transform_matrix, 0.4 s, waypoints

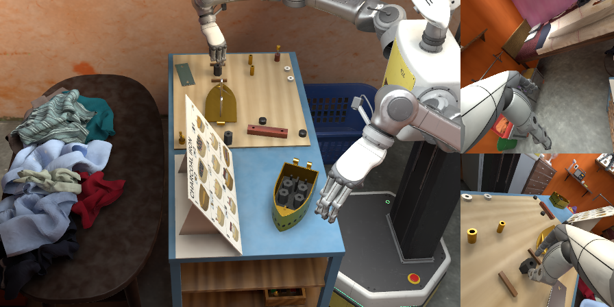R 653 -429 72, 0 0 -100, -36 93 0, 19, tips 15 26 134, 16 75 136, 7 47 80, -11 44 71. L 460 602 467, 0 0 -100, -77 -64 0, 104, tips 9 10 133, 25 -112 135, 7 -113 135, -11 -113 131. Base. Camera 797 1433 1446, -8 -70 -71, -100 8 3
right matrix: -0.933 -0.360 0.000 0.653 -0.360 0.933 0.001 -0.429 0.000 0.001 -1.000 0.072; gripper: 0.019; thumb: 0.015 0.026 0.134; index: 0.016 0.075 0.136; middle: 0.007 0.047 0.080; ring: -0.011 0.044 0.071
left matrix: 0.639 -0.769 -0.003 0.460 -0.769 -0.639 0.001 0.602 -0.003 0.002 -1.000 0.467; gripper: 0.104; thumb: 0.009 0.010 0.133; index: 0.025 -0.112 0.135; middle: 0.007 -0.113 0.135; ring: -0.011 -0.113 0.131
base: 0.000 0.000 0.000

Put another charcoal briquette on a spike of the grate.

right matrix: -0.944 -0.331 0.005 0.654 -0.331 0.944 0.001 -0.428 -0.005 -0.001 -1.000 0.050; gripper: 0.021; thumb: 0.015 0.025 0.134; index: 0.016 0.076 0.136; middle: 0.007 0.048 0.080
